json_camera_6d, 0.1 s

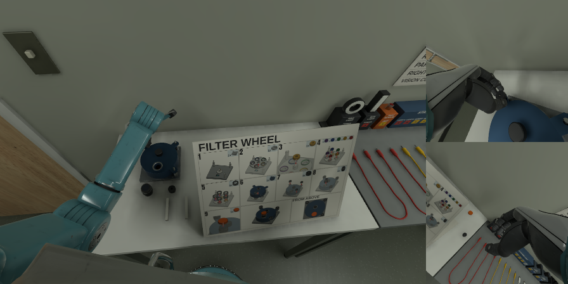R 507 -35 377, 0 61 79, -21 -77 60, 34, tips 15 22 125, 24 72 125, 6 71 125. L -250 1 698, 0 61 79, 83 44 -34, 17, tips 15 -29 124, 24 -61 125, 5 -61 125. Base. Head 10 52. Camera 619, 0 -61 -79
{"right": {"position": [0.507, -0.035, 0.377], "rotation": [-0.977, 0.168, -0.133, -0.215, -0.773, 0.598], "gripper": 0.034, "thumb": [0.015, 0.022, 0.125], "index": [0.024, 0.072, 0.125], "middle": [0.006, 0.071, 0.125]}, "left": {"position": [-0.250, 0.001, 0.698], "rotation": [0.552, -0.658, 0.512, 0.834, 0.438, -0.337], "gripper": 0.017, "thumb": [0.015, -0.029, 0.124], "index": [0.024, -0.061, 0.125], "middle": [0.005, -0.061, 0.125]}, "base": [0.000, 0.000, 0.000], "head": [0.181, 0.909]}

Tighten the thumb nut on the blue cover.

{"right": {"position": [0.507, -0.035, 0.377], "rotation": [-0.977, 0.168, -0.133, -0.215, -0.772, 0.598], "gripper": 0.035, "thumb": [0.015, 0.022, 0.124], "index": [0.024, 0.072, 0.125], "middle": [0.006, 0.071, 0.125]}, "left": {"position": [-0.250, 0.002, 0.698], "rotation": [0.454, -0.703, 0.547, 0.891, 0.360, -0.276], "gripper": 0.019, "thumb": [0.015, -0.028, 0.124], "index": [0.023, -0.063, 0.125], "middle": [0.005, -0.062, 0.125]}, "base": [0.000, 0.000, 0.000], "head": [0.180, 0.909]}
